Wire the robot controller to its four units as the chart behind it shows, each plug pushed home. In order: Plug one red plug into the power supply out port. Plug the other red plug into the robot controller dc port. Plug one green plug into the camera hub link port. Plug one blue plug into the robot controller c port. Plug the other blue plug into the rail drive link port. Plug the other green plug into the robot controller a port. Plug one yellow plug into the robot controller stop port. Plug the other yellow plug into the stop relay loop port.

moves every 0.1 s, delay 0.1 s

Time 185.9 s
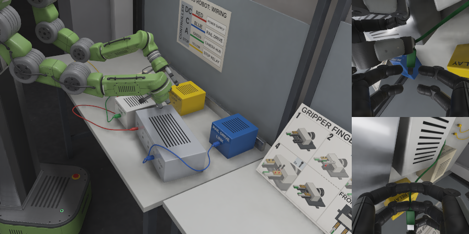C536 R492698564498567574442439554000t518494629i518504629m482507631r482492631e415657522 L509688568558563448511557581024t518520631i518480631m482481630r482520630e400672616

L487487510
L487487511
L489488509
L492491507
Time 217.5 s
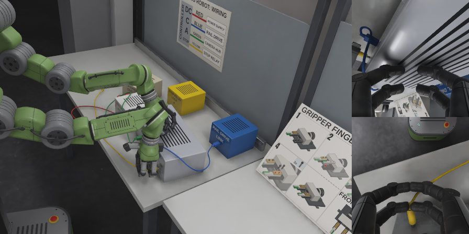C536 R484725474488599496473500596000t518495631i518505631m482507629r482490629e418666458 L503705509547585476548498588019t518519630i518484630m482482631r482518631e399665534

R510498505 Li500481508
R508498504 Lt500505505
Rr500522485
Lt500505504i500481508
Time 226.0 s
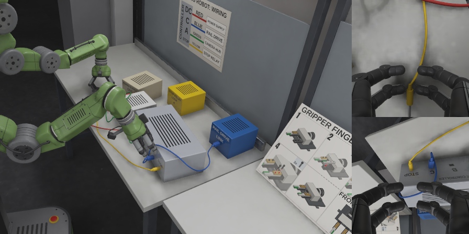C536 R487695475548587512473501596020t518482631i518518631m482518631r482482631e391678451 L419733621501598480400500493019t519518630i518484630m482484630r482516630e370666573

Lt500499500i500501500m500501500r500499500
L499500499t500499501i500498501m500497501r500503501
Lm500495502r500505502
Lt500498501i500502501m500502501r500498501
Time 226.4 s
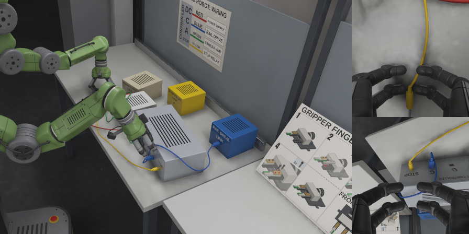C536 R487695475548587512473501596020t518482631i518518631m482518631r482482631e391678451 L418734621501598480400500493016t519517630i518485630m482486629r482515629e370667573

Lt500495500i500504501
Lt500494500m500504501r500496501
Lt500495500i500505500m500504501r500496501
Lt500496500i500505500m500504501r500496501
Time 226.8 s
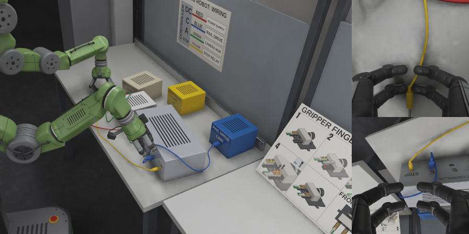C536 R487695475548587512473501596020t518482631i518518631m482518631r482482631e391678451 L419734621501598480400500493008t519512630i518488631m482488630r482512630e370667573

Lt500497500i500505500m500505500r500495500
Lt500497500i500505500m500499500r500501500
Lt500496500i500505500m500499500r500501500
Lt500496500i500505500
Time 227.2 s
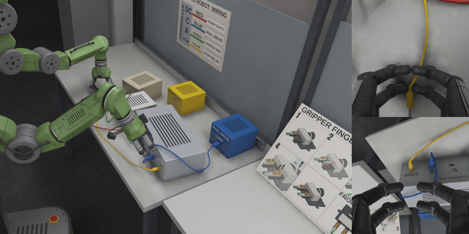C536 R487695475548587512473501596020t518482631i518518631m482518631r482482631e391678451 L419734621501598480400500493000t519508631i518493631m482490631r482510631e370667573

Lt500496500i500506499
Lt500495499i500506499
Lt500494499
hold
Lt500494495i500511493m500507497r500493497
L499496499t500488490i500520485m500516491r500484491
L499491499t500483485i500527477m500523484r500477484
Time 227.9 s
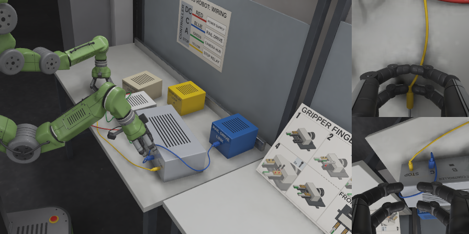C536 R487695475548587512473501596020t518482631i518518631m482518631r482482631e391678451 L418734621501598480400500493000t519505632i518494633m482490630r482510630e370667573

L500481500i500528476m500523483r500477483
L499473499i500527478
L499466499i500527478m500522484r500478484
L499464499
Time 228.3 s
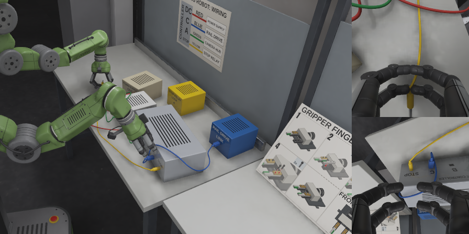C536 R487695475548587512473501596020t518482631i518518631m482518631r482482631e391678451 L419725621502598480400500493000t519504631i518495632m482492629r482508629e370664573

L500472499
L500482500
L499491500
hold
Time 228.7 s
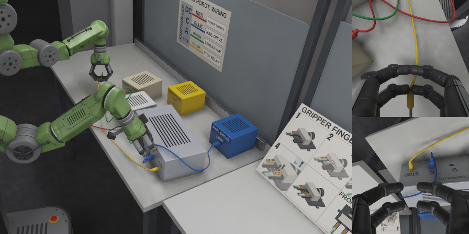C536 R487695475548587512473501596020t518482631i518518631m482518631r482482631e391678451 L419715621502598480400500493000t519504631i518495632m482492629r482508629e370658573

hold
hold
B496494505
B489485514
B481474524
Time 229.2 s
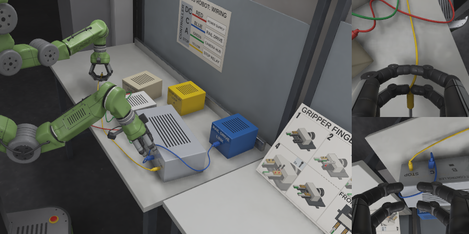C536 R487696476548587512472502596020t518482631i518518631m482518631r482482631e391678450 L418715621501598480400500492000t519504631i518495632m482492629r482508629e369658572

B475464532
B470456539
B466452544
B465450546
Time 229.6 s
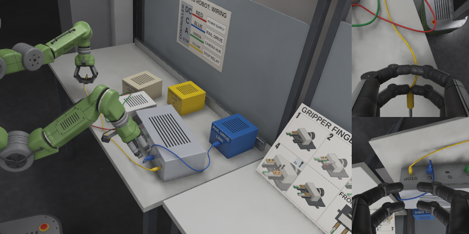C536 R480695471546587518462501592020t518482631i518518631m482518631r482482631e387678434 L395714609504598480402500481000t519504631i518495632m482492629r482508629e350657552

B466450545
B469453542
B472459537
B477468530
